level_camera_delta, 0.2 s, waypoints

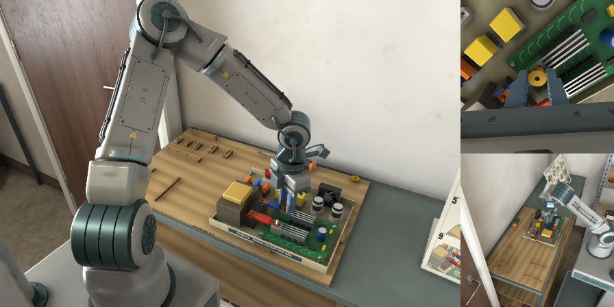R 131 627 660, -1 100 1, 43 1 -90, 25. Base. Camera 702, -1 57 82, 100 2 0

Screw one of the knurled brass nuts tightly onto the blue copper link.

R500499500500500500512 B500500500
